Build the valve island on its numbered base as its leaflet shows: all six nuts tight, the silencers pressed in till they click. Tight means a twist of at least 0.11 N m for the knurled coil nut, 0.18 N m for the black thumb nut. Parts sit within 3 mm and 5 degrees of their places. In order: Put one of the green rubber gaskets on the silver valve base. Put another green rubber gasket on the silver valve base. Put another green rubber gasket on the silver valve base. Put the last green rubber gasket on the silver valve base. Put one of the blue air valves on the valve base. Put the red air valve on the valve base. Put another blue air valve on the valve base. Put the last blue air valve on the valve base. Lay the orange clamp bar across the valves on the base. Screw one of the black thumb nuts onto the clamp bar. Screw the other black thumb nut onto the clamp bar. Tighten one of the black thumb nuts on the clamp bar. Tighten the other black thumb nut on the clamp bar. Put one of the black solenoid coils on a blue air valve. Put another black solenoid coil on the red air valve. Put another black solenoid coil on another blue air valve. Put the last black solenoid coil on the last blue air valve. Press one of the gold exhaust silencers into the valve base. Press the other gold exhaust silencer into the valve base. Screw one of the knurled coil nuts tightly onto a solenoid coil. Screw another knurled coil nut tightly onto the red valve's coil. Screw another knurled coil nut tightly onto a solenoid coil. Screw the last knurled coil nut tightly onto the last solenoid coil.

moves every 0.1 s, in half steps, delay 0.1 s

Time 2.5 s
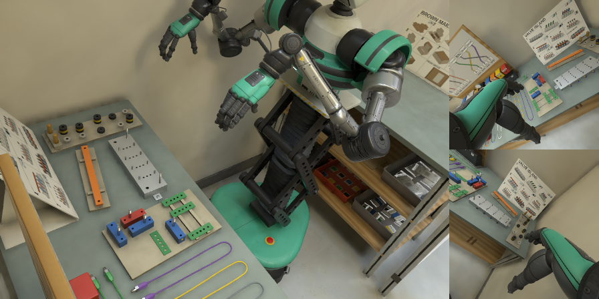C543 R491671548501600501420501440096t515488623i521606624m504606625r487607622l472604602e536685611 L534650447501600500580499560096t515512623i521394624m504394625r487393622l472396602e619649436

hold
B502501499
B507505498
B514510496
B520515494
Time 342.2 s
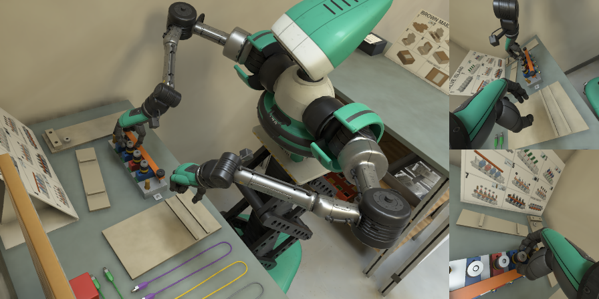C543 R461712473502600501402502478027t514526625i524568626m506568626r490541563l479539557e489643560 L509696414499600501573501431034t515477624i523429625m506429625r490460566l479461560e603640366

R501500501499398501500r500500502l500500502
R500500503499410501500r500500502
R499498501499428501500r500500502l500500501e520504541
R499498501497456500500
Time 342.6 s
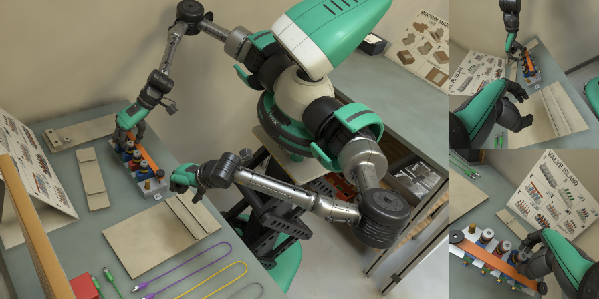C543 R461712473500600501431501428027t514526625i524568626m506568626r490540565l478539559e495646572 L509696415499600501573501431034t515477624i523429625m506429625r490460566l479461560e603640366

R499498499
hold
hold
hold
hold
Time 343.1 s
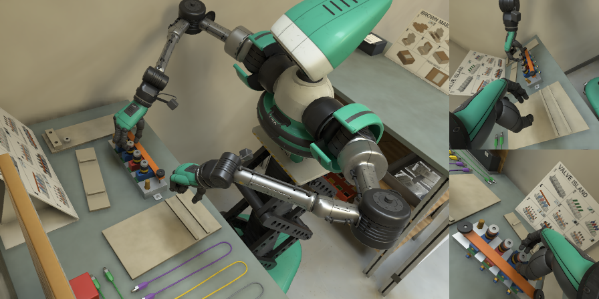C543 R461712473501600500433501426027t514526625i524568626m506568626r490540566l478539559e495646573 L509696414499600501573501431034t515477624i523429625m506429625r490460566l479461560e603640366

R500500503
hold
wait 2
R501500499500506500500t501506500i500494500m500494500
R501500499500512500500
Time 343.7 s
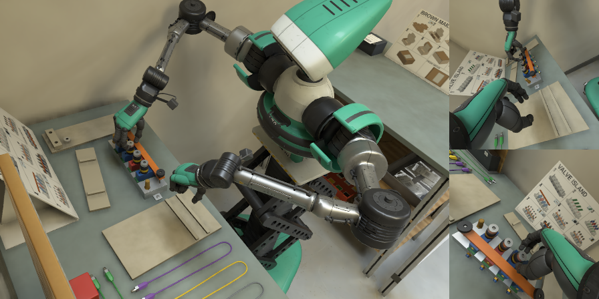C543 R461712473501600500431501428021t515528625i524565626m506565626r490540566l478539559e495646573 L509696414499600501573501431034t515477624i523429625m506429625r490460566l479461560e603640366

R501500499500518500500t500506500i500494500m500494500
R500500500501526499500t500505500i500495500m500499500
R500500500501542499500t500507498i499496499m500496498
R501500499500558500500t502518493i498491496m500490495r500500498l501500498
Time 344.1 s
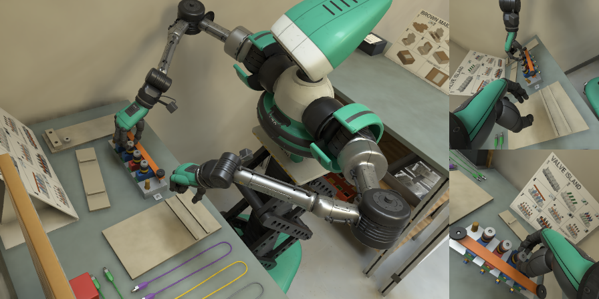C543 R461712473502600501419502441016t514531625i525562626m506564626r490540566l478539559e494646570 L509696414499600501573501431034t515477624i523429625m506429625r490460566l479461560e603640366

R501500499500570500500t504527488i497486494m500485493r500500497
R499500499500574500500t505528488i497485494l501500497e475486442
R499498499500576500500t507528488m499484493r500500497
R500498500500576500500t510528488r500500497l501500498
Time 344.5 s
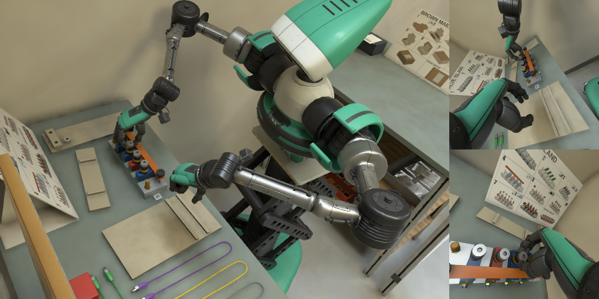C543 R461713472501600500400501494013t508534623i524559625m507564626r490540562l479539556e489644560 L509696414499600501573501431034t515477624i523429625m506429625r490460566l479461560e603640366

R500498500500576500500t512528488i497489496m498483492l500500498e480492429
R500498503500570500500t514528488r500500497l500500498
R501498501500554500500
R501498501501536499500t517527489r500501497l500501498
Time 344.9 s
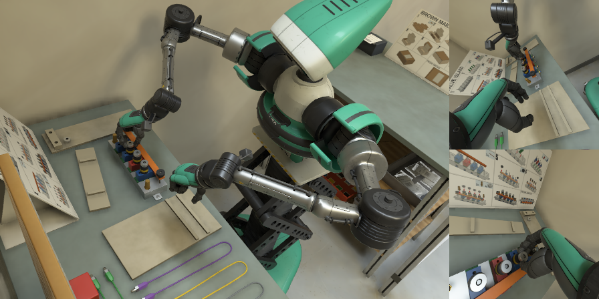C543 R461713472500600499406501533012t511534623i524558625m505565626r490540559l479539554e485643548 L509696414499600501573501431034t515477624i523429625m506429625r490460566l479461560e603640366

R501500504501518499500
hold
Rt503525489i498490496m500479490r500501498l500501498
Rt494512494i499491496m500484493
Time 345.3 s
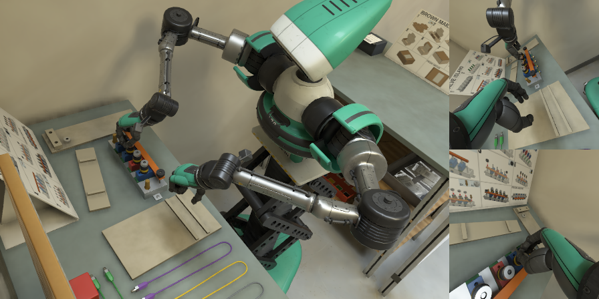C543 R460713472500600500409501541000t526550618i523555624m506561624r490541557l479541552e485643545 L508696414499600501573501431034t515477624i523429625m506429625r490460566l479461560e603640366

Rt496509496m500486494
R511496503t494503499i499495498m499491496r499500501l500500501
Rt492488504i500504500m500500499r500499504l500499503
Rt490477506i501511501m500507500r500499508l501498507
Rt489473506i501512501m500508500r500499506l500499505
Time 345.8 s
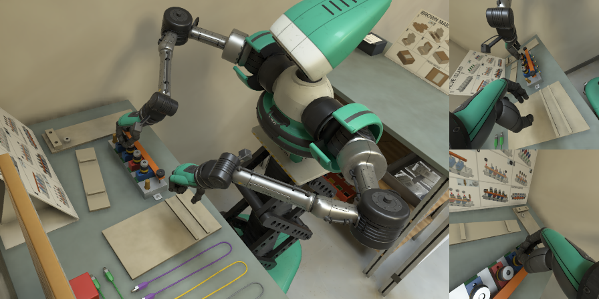C543 R460713472500600500409501541000t527549618i523558624m506562625r490541559l478540553e485643545 L508696414499600501573501431034t515477624i523429625m506429625r490460566l479461560e603640366

Rt487470506i500509501m500508501
R510502505t486472504m500503501r500500502l500500502
Rt493491501r500500502
Rt500503500r500500502
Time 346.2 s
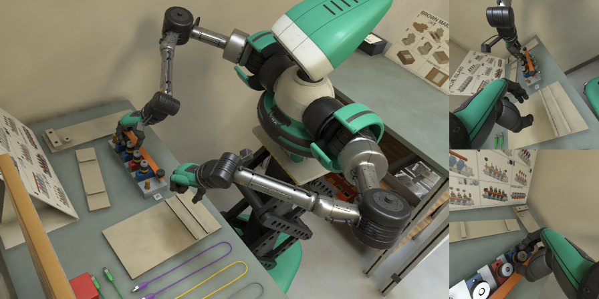C543 R461712473501600500409501541037t513518625i524569625m506570625r490540564l478539558e485643546 L509696414499600501573501431034t515477624i523429625m506429625r490460566l479461560e603640366

R497500497t502508500l501500501
R497498497r500500501
hold
Rt501501500
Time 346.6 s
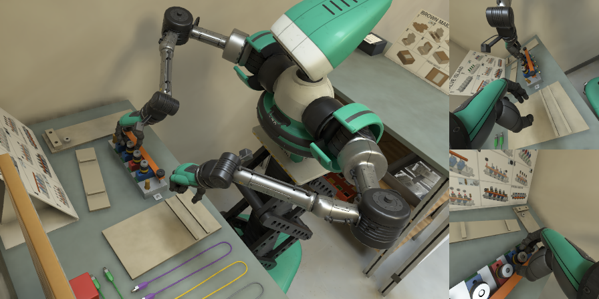C543 R461712472501600500409501540030t514524625i524569625m506569626r490540566l479539559e485643546 L509696414499600501573501431034t515477624i523429625m506429625r490460566l479461560e603640366

R500500500
hold
R500496500
R500486500
R494476503500502500500e503486503
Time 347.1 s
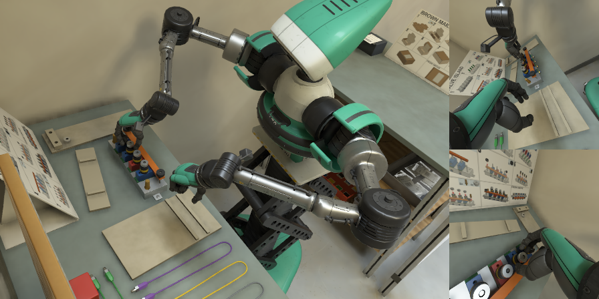C543 R461711472501600500409501540030t515524625i524569625m506569626r490540566l479539559e485643546 L509696414499600501573501431034t515477624i523429625m506429625r490460566l479461560e603640366

R478470506500506500500e503486503
R450478513500510500500e503490506
R415500522499514499500e500504503
R389520529499518499500e497514497
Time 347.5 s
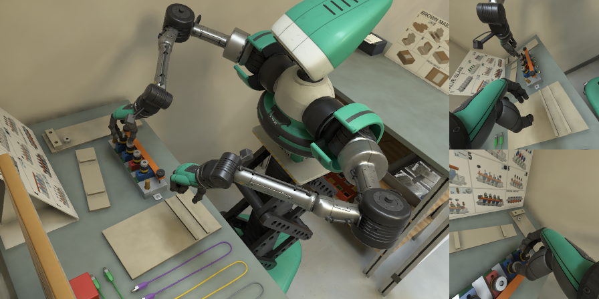C543 R448708476502600499412502548030t515524625i524569625m506569626r490540566l479539559e486641546 L509696414499600501573501431034t515477624i523429625m506429625r490460566l479461560e603640366

R376532533500520500500e495518486
R372532534500522503500
R372534534500522503500
R376532533499522501500
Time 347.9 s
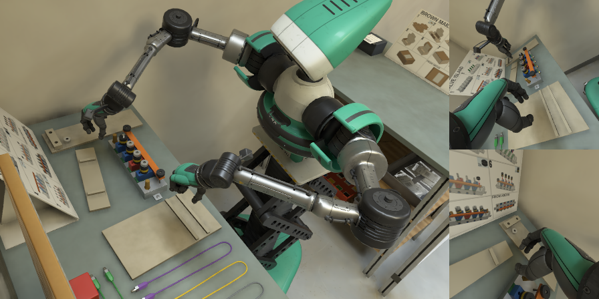C543 R426714482502600499419502559030t515524625i524569625m506569626r490540566l479539559e484646542 L509696414499600501573501431034t515477624i523429625m506429625r490460566l479461560e603640366

R387534529499520501500
R408532523500516503500
R441526515500510503500
R470516508500506503500
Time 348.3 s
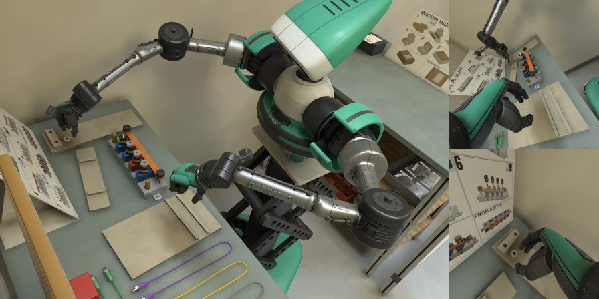C543 R407721487502600499426502568030t515524625i524569625m506569626r490540566l479539559e483652531 L509696414499600501573501431034t515477624i523429625m506429625r490460566l479461560e603640366

hold
R499502501
hold
hold
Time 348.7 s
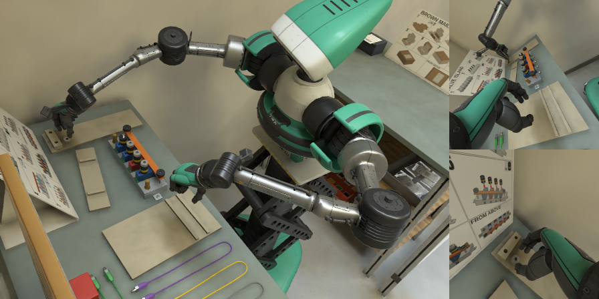C543 R406722487501600499427502568030t515524625i524569625m506569626r490540566l479539559e483653530 L509696414499600501573501431034t515477624i523429625m506429625r490460566l479461560e603640366

hold
hold
hold
R503498500
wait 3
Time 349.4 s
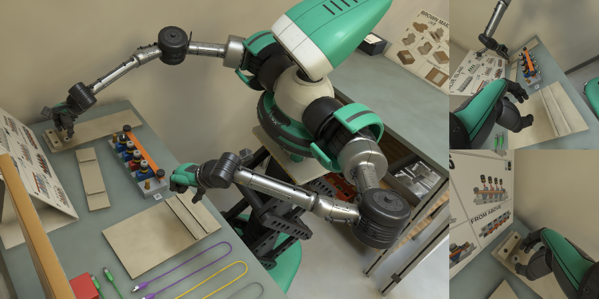C543 R406722487501600499427501568030t515524625i524569625m506569626r490540566l479539559e483653530 L509696414499600501573501431034t515477624i523429625m506429625r490460566l479461560e603640366

R499508501503500500500
R500520503
R501532501503500500500
R500538500503500500500
R500534500
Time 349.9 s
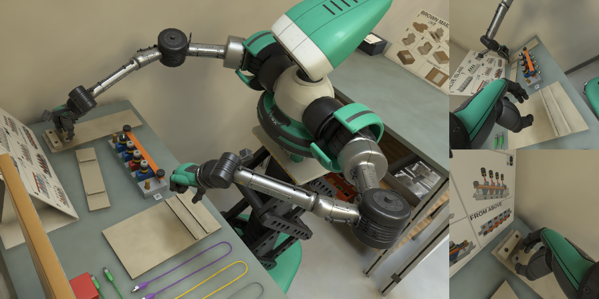C543 R406726488501600501427500568030t515524625i524569625m506569626r490540566l479539559e484656528 L509696414499600501573501431034t515477624i523429625m506429625r490460566l479461560e603640366

R500522500
Re500498494
R500502500
hold
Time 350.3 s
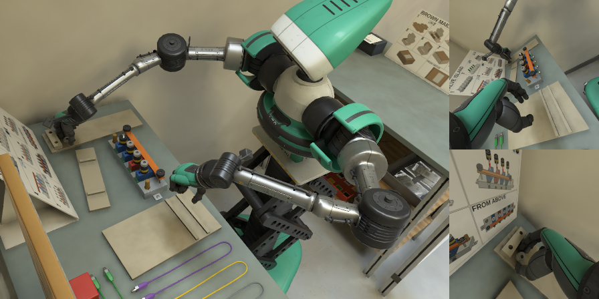C543 R406730488501600501427500569030t515524625i524569625m506569626r490540566l479539559e484657527 L509696414499600501573501431034t515477624i523429625m506429625r490460566l479461560e603640366

hold
Rt500503500i500498500m500497500
Rt500506500i500496500m500495500
Ri500496500m500494500
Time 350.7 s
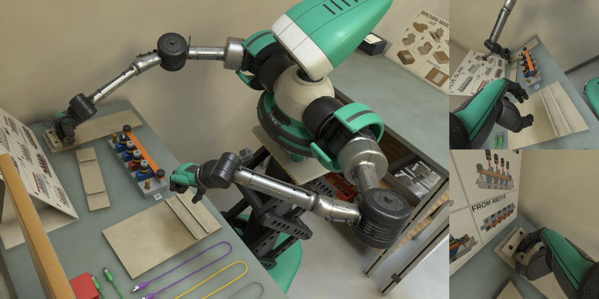C543 R406731488501600501427500568027t515526625i524568625m506568626r490540566l479539559e484657527 L509696414499600501573501431034t515477624i523429625m506429625r490460566l479461560e603640366

Rt500505500i500496500m500494500
Rt500505500i500496500m500494500
Rt500500499i500496500m500499499
Rt500500499i500495500m500500499
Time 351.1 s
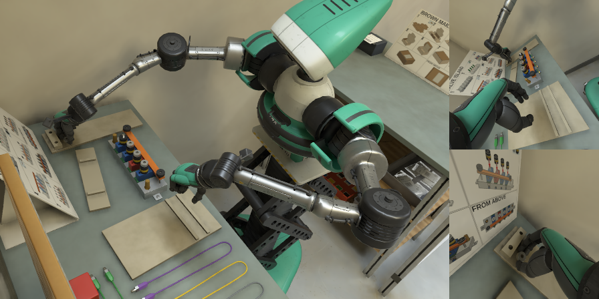C543 R406730488501600501427500568017t515530625i524563625m506562626r490540566l479539559e484657527 L509696414499600501573501431034t515477624i523429625m506429625r490460566l479461560e603640366

Rt500506499i500499500m500497499
Rt501511498i499499499m500494499r500500498l500500499
Rt501510498m500495499r500500497l500500497
Rt501510498i499497499m500495498
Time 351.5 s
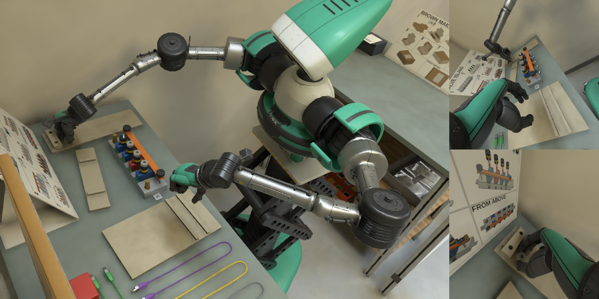C543 R406730488501600501427500568016t515531625i524563625m506562626r490540565l479539559e484657527 L509696414499600501573501431034t515477624i523429625m506429625r490460566l479461560e603640366

R500498500i500496499m500494498r500500497l501500497
R500490500r500500497
R500478500t500510497m500494497l501501498
R503458500i499496499r500500497l500500498
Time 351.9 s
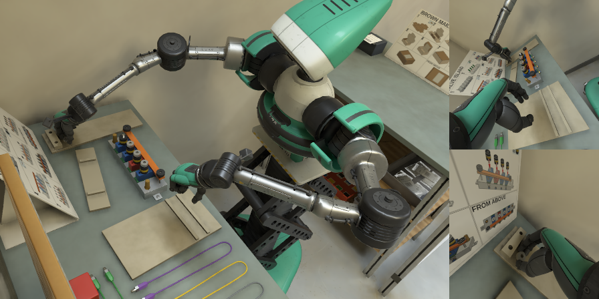C543 R406729488501600501427500568016t516532625i524563625m507562626r490540561l479540555e484656527 L509696414499600501573501431034t515477624i523429625m506429625r490460566l479461560e603640366

R506444500500498500500m499493497l500500498
R517442498500486500500r500501497l500500498
R533452498500474500500l500501498
R551466497500460500500t500511497i499495499
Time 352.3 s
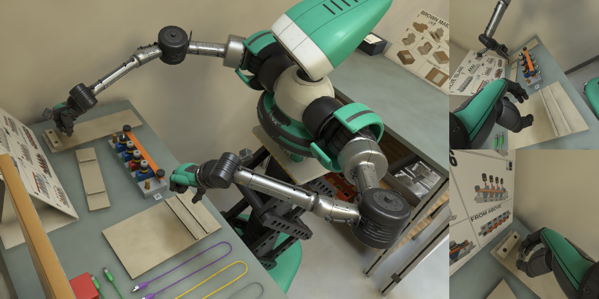C543 R409718487500600501421499562015t516532625i524563625m506561626r490541558l479540552e483650535 L509696414499600501573501431034t515477624i523429625m506429625r490460566l479461560e603640366

R564476496501450499500t500512496r499501498l500501499e509468586
R571480495501446499500i499495498m500493497l500501499
R574480493500444500500
R574482493499444499500r500502499
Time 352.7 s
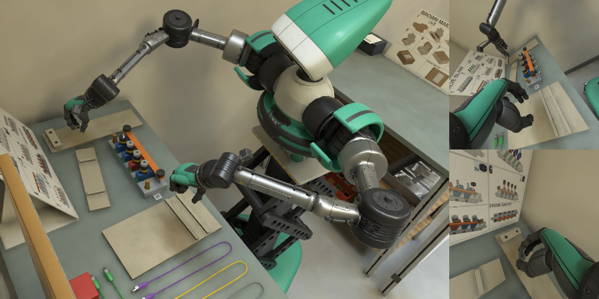C543 R423713486499600502404499529015t516532624i523563625m506561626r490542556l478541551e486645552 L509696414499600501573501431034t515477624i523429625m506429625r490460566l479461560e603640366

R573482494500444497500
R570482494501442499500
R571482493501442499500e526496562
R571482493500444500500e528498558
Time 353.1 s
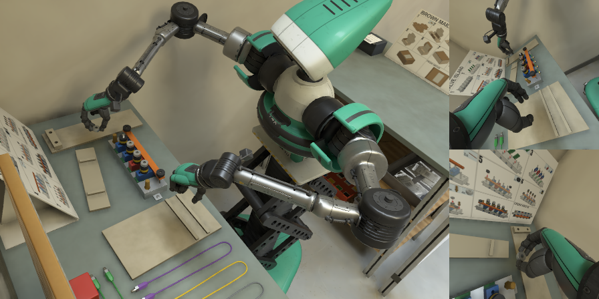C543 R435710485499600502400499494015t516532624i523563625m506561625r490543556l478541551e491645566 L509696414499600501573501431034t515477624i523429625m506429625r490460566l479461560e603640366

R570482494500444500500e527502551
R565486495500448497500
R558492496500454497500
R540500497499468499500
